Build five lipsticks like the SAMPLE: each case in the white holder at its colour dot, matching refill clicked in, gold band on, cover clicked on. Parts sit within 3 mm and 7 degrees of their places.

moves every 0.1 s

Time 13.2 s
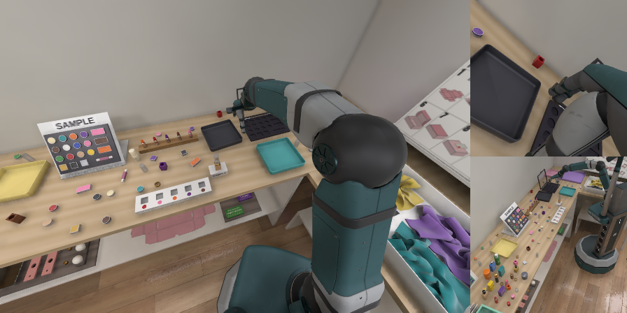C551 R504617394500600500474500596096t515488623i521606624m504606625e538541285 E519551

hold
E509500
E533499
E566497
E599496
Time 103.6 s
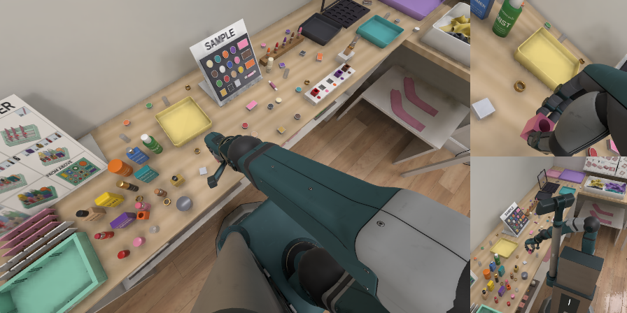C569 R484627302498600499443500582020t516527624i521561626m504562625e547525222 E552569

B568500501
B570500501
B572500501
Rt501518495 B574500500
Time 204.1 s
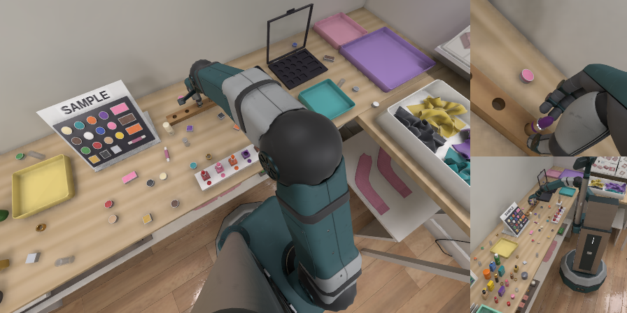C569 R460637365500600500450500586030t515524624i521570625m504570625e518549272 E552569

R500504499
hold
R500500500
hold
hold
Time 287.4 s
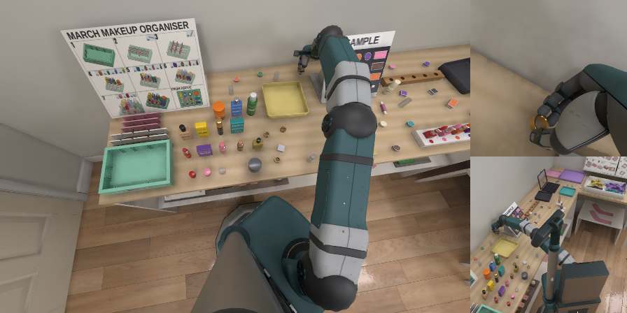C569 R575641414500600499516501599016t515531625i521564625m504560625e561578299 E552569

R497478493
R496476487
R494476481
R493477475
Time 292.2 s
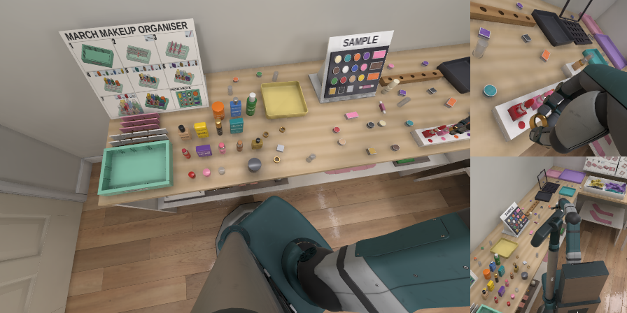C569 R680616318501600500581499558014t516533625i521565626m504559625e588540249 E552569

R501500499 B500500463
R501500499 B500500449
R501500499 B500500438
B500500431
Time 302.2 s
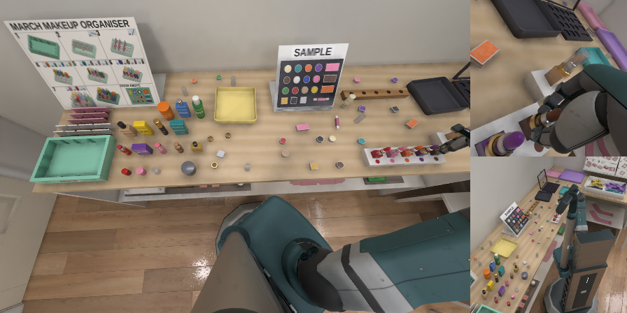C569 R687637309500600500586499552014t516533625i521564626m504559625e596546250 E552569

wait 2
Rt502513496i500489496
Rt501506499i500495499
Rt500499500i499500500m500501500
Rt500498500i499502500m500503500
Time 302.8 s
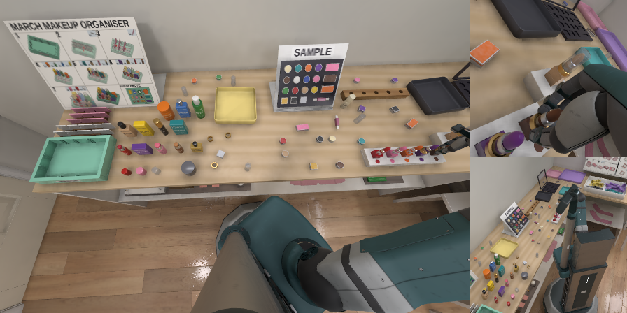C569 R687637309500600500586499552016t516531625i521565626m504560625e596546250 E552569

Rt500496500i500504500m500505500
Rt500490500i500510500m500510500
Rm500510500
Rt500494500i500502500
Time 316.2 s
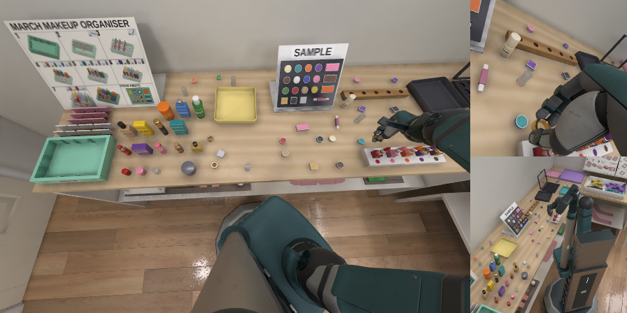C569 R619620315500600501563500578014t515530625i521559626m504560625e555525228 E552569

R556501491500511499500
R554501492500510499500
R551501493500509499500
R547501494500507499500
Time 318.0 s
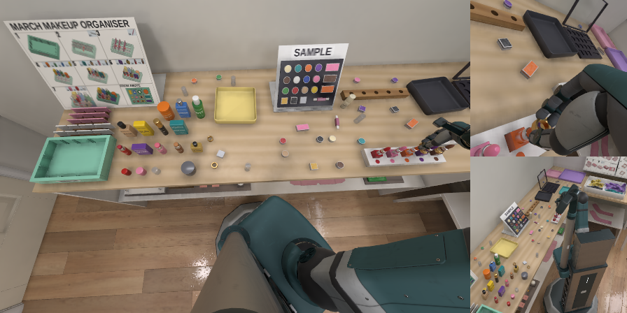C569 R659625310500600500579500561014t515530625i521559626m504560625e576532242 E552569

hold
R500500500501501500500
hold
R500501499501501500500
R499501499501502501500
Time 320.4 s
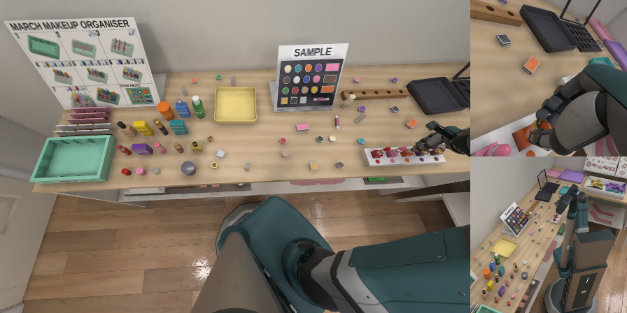C569 R659630310499600504583499556014t515530625i521559626m504560625e577533243 E552569

R500504500
R500503500
R500503500
R500504499
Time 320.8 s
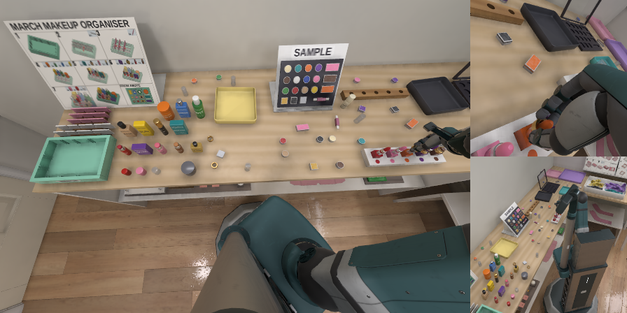C569 R659632310499600504583499556014t515530625i521558626m504560625e578533243 E552569

R500504499
R500503500
R500503500t502519494m501497499
R500504500
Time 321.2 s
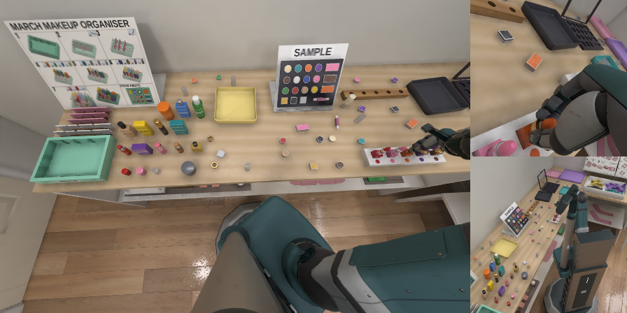C569 R659633310499600504583499556014t515530625i521558626m504560625e579534243 E552569

R500504499
R500503499
R500503499
R500504500
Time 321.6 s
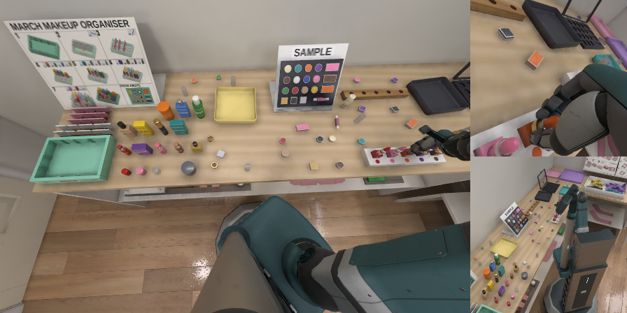C569 R659635309499600504583499556015t514530625i521558626m505561625e579534244 E552569

R500504500
R500504500
R500503500
R500503500
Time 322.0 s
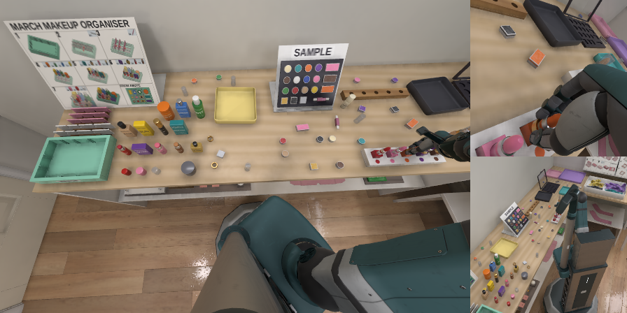C569 R659636310499600504583499556015t514530625i521558626m505561625e580534244 E552569

R500503500
R499502500
R499502500
R500500500t504519494
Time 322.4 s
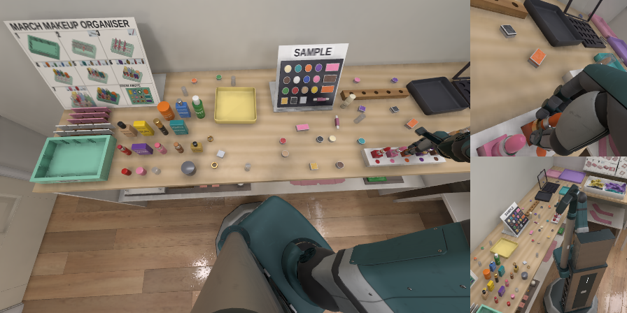C569 R659637310499600504583499556015t514530625i521558626m505561625e580535244 E552569

hold
hold
hold
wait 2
Rt503513496i499490496m500497499
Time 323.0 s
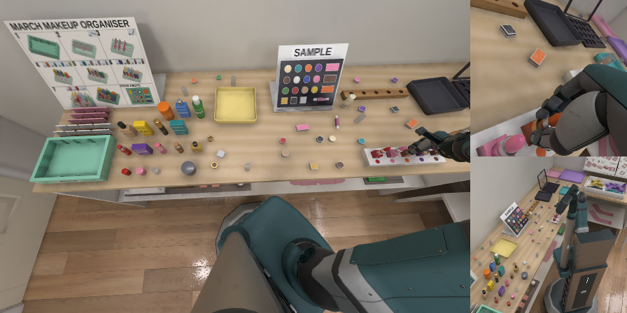C569 R659637310499600504583499556015t514530625i521558626m505561625e580535244 E552569

Rt501504499i500497499m500499500
Rt500499500i500501500m500501500
Rt500497500i500503500m500504500
Rt500495500i500506500m500506500
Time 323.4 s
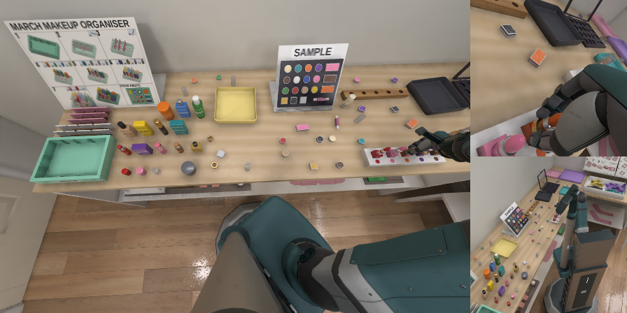C569 R659637310499600504583499556020t514527625i521561626m504563625e580535244 E552569

Rt501491499i500514499m500511500
R500500499t501495499i500511499m500507500
Rt500498500i500506500
Rt500501500
Ri500499500
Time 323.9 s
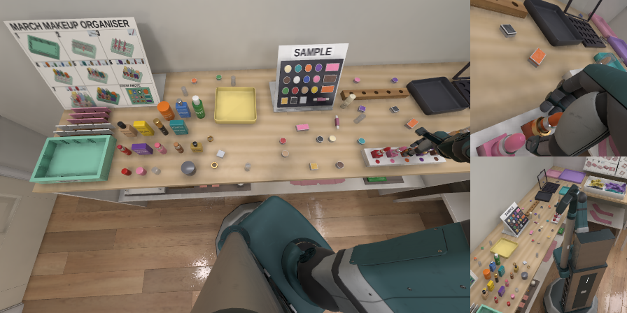C569 R659637309499600504583499556034t515522624i521571625m504571625e580534244 E552569

Rt500501500
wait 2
R500496500t500498500i500502500m500502500
R500491500
R499486500
R498483500
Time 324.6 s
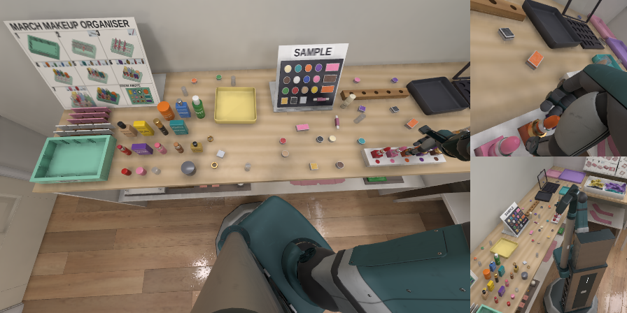C569 R659634309499600504583499556037t515521624i521573625m504573625e578534243 E552569

R499477500
R500473500
R494473500500499500500
R484475500499497500500
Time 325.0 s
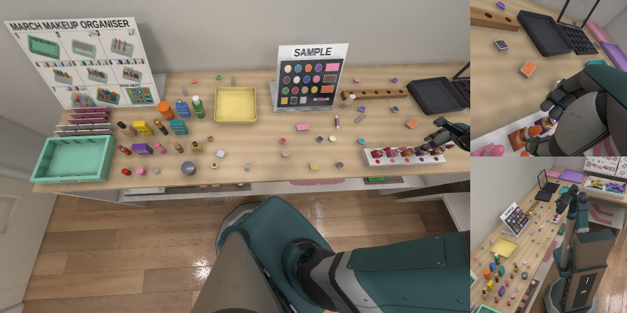C569 R657623309499600504583499556038t515520624i521573625m504573625e574531240 E552569

R470484502499495500500
R459494504500494500500
R451499507500492500500
R446499508500491501500
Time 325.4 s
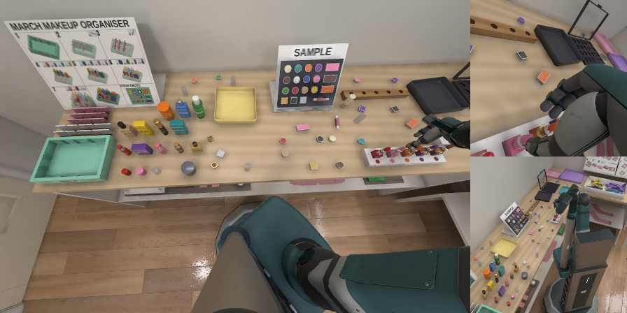C569 R642619311499600504577498564038t515520624i521573625m504573625e564527235 E552569

R444499508500490501500
R444500508500489501500
R444501508499489501500
R444500508499488501500
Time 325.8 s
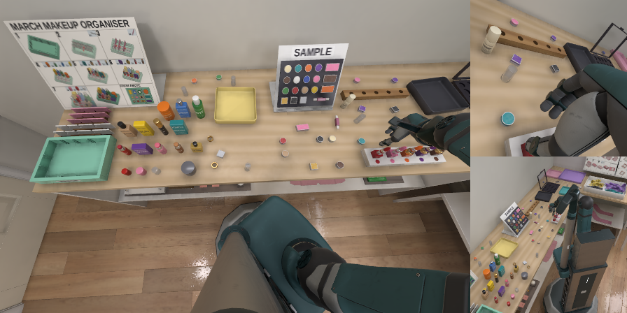C569 R620619313499600503567499574038t515520624i521573625m504573625e554525228 E552569

R445500507500488500500
R446501506500488500500
R445501507499487501500
R445501508499486501500
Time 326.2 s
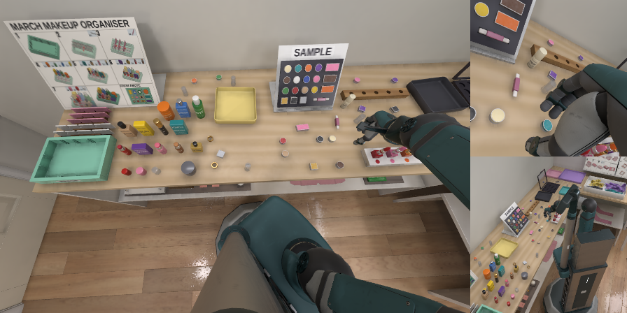C569 R601619315499600502555499584038t515520624i521573625m504573625e548525221 E552569

R445501507500485500500
R444501506500485500500
R443500508500485501500
R442499510500485501500
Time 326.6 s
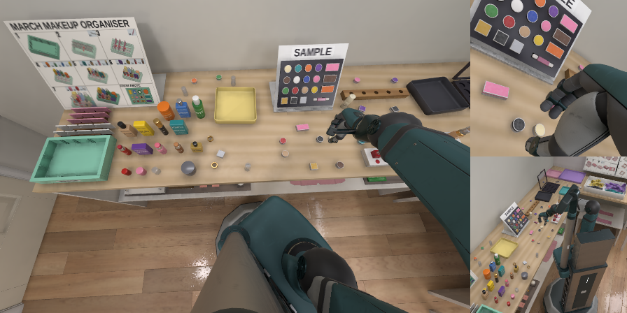C569 R577619318499600501533499594038t515520624i521573625m504573625e547525215 E552569

R441499509500484501500
R440499508500483501500
R441499506500484501500
R442500505500484501500
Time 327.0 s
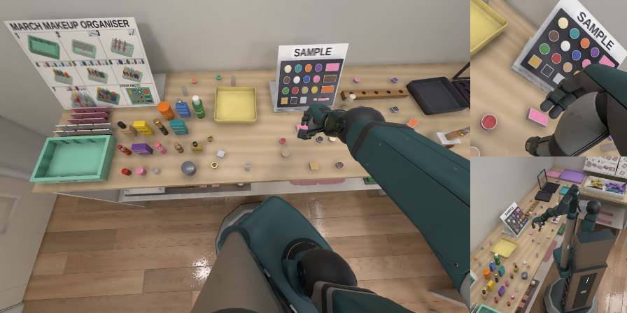C569 R554619321499600501511499599038t515520624i521573625m504573625e548525214 E552569

R441501504500484501500
R439502504500484501500
R440501505500484501500
R440499505500484500500
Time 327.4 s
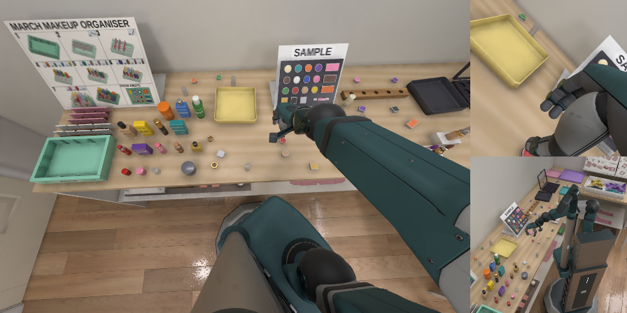C569 R532620322499600500488499599038t515520624i521573625m504573625e549525217 E552569

R439499504500485501500
R438499503500486501500
R439499504500486501500
R442499505500487500500
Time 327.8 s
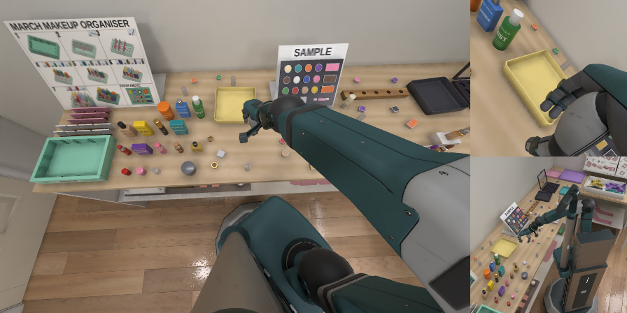C569 R508619325500600500468500595038t515520624i521573625m504573625e547525225 E552569

R443500505500488500500
R444502504500488500500
R445505502500489500500
R449510500500490501500
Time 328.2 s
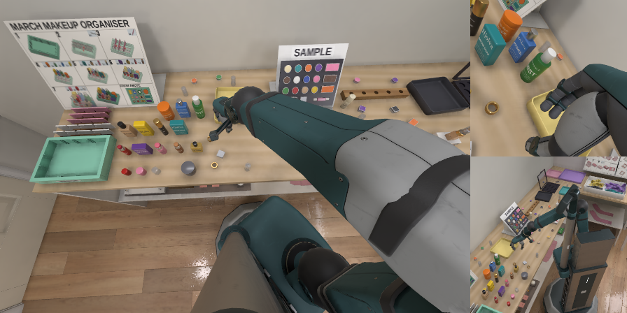C569 R487620327501600499452501588038t515520624i521573625m504573625e541526234 E552569

R458519501501493501500
R468528502501495501500
R481532501500497501500
R491532499
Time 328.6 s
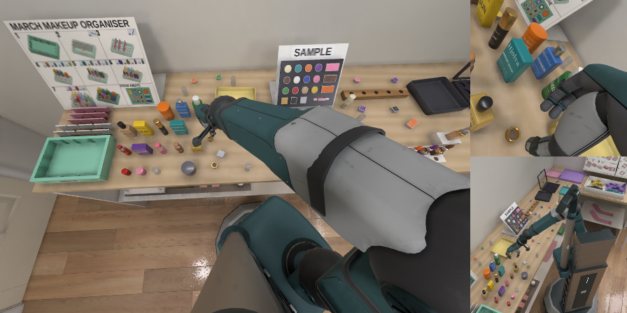C569 R474630327500600500445500584038t515520624i521573625m504573625e533529243 E552569

R497527499
R499523500
R500518500
R500514500
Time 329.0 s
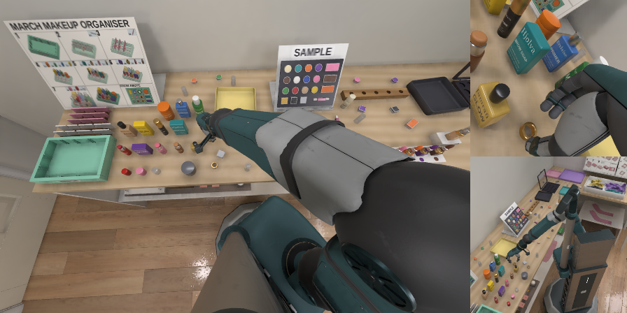C569 R473640327500600500445500584038t515520624i521573625m504573625e530532248 E552569

R500509500
R501506501
hold
R500501500
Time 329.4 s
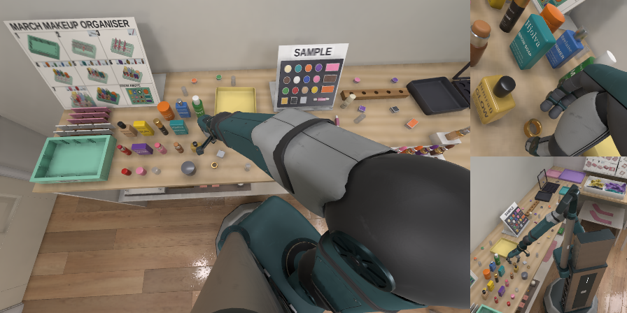C569 R473643328500600500445500584038t515520624i521573625m504573625e529532250 E552569

hold
hold
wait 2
R500502500
R500503499
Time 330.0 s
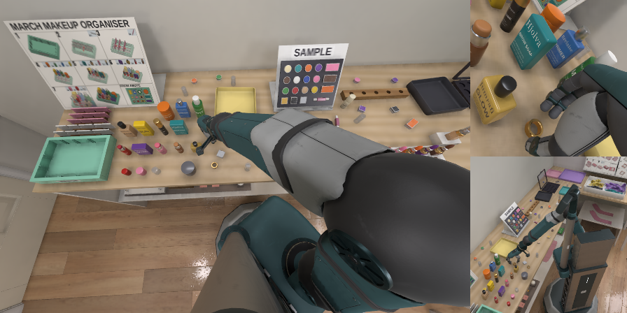C569 R473643328500600500445500584038t515520624i521573625m504573625e529533250 E552569

R500504499
R500504499
R500505499
R500505499
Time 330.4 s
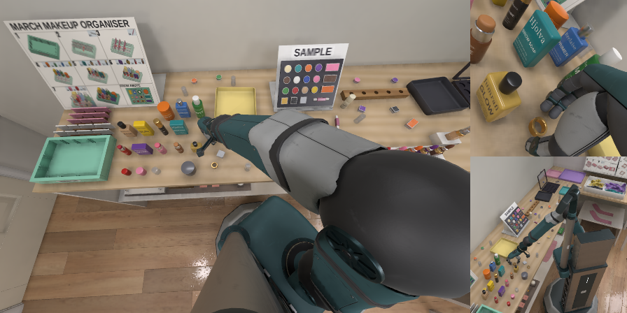C569 R473645327500600500445500584038t515520624i521573625m504573625e528533251 E552569

R500504500
R500503501
R501502501
R501502501
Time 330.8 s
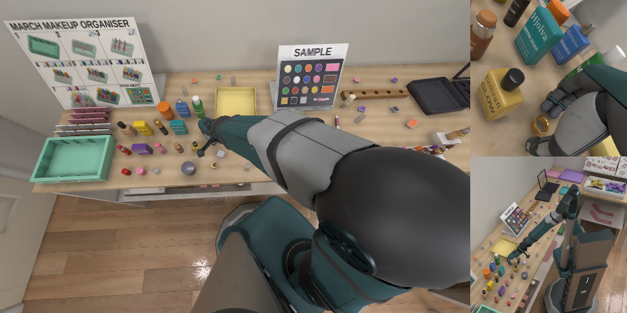C569 R473647327500600500445500584038t515520624i521573625m504573625e528534252 E552569

hold
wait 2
Rt500506500i500495500m500495500
hold
Ri500495500m500495500
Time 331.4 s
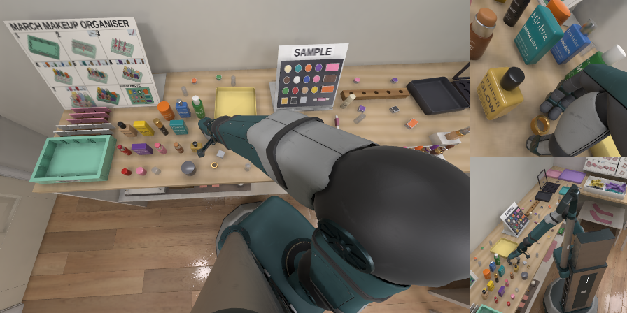C569 R473647328500600500445500584031t515524624i521570625m504570625e527534252 E552569

Rt500505500i500495500m500495500
Rt500504500i500495500m500495500
Rt500505500i500495500m500495500
Rt500505500i500495500m500495500
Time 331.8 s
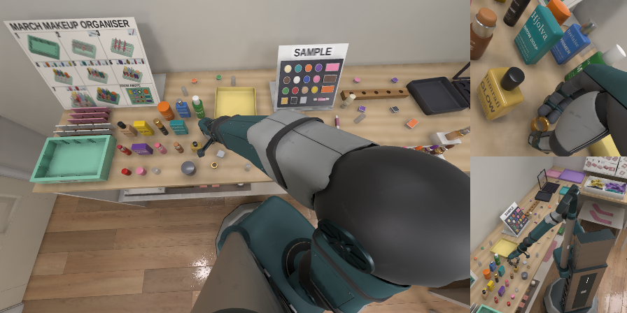C569 R473647328500600500445500584021t515528625i521564625m504564625e528534252 E552569

Rt500505500i500495500m500495500
R500501500t500500499i500500499m500498500
Rt501507498i500496499m500499499
Rt501513496i499493497m500498498
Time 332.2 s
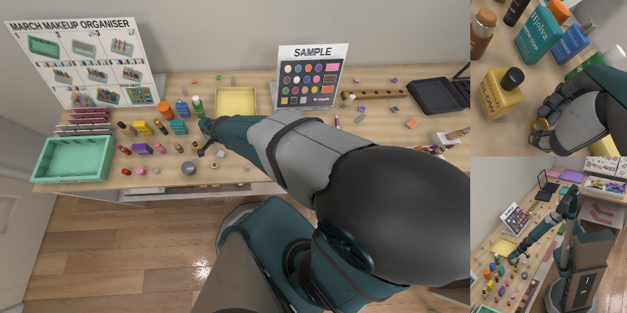C569 R473647328500600500445500584018t515529624i521563625m504562626e527534252 E552569

Rt502518495i499489497m500496498
Rt501516495m500495498
R500499500
R500497500
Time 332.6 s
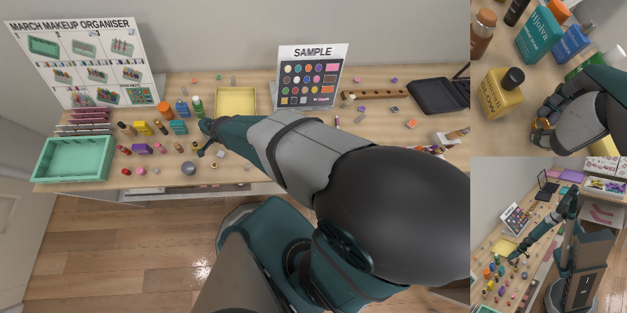C569 R473647327500600500445500584016t515531624i521562625m504562625e527534252 E552569

R499493500
R500489500
R500485500
R500481500
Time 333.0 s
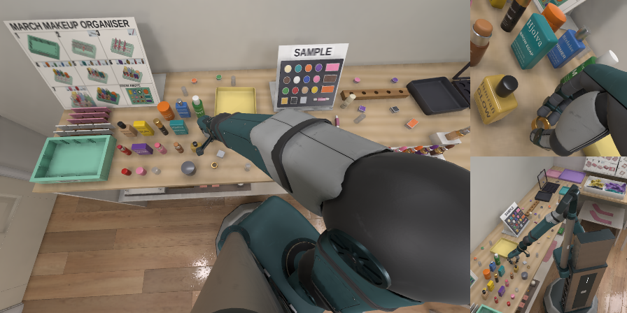C569 R473643327500600500445500584015t515532624i521562626m504562625e529532250 E552569

R500477500
R500473500
R503470500
R508466499500501500500
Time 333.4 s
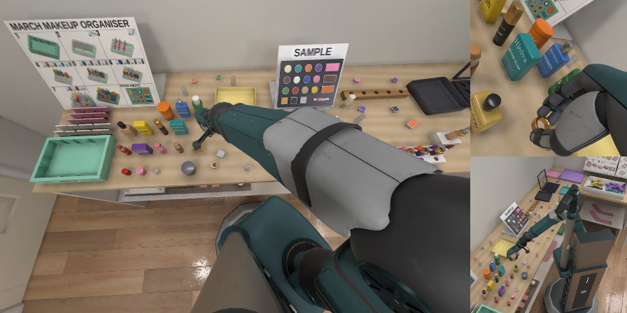C569 R473632328500600500445500584015t515532624i521562626m504562625e533530244 E552569

R519468498500503500500
R531474497500505500500
R541482497500507499500
R547489497500509499500
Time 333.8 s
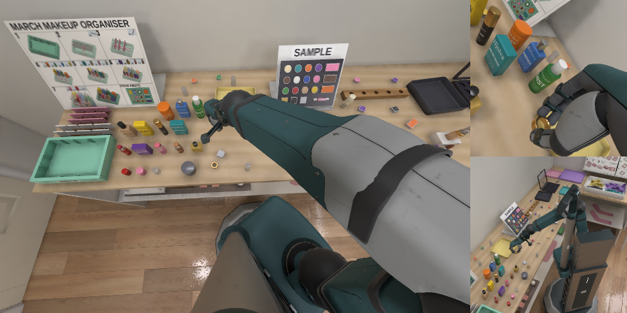C569 R485621326500600501451499587015t515532624i521562626m504562625e540526235 E552569

R551495496499510500500
R552498495500511500500
R552500496500511500500
R552501497500512499500
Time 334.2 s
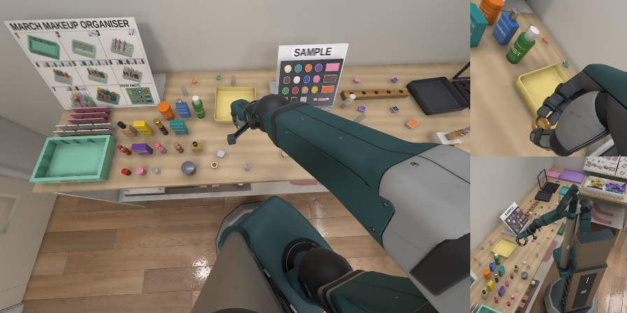C569 R505619324499600501465499594015t515532624i521562626m504562625e546525226 E552569

R552502496499512499500
R552503494499512499500
R553503493500513500500
R554502494500514500500
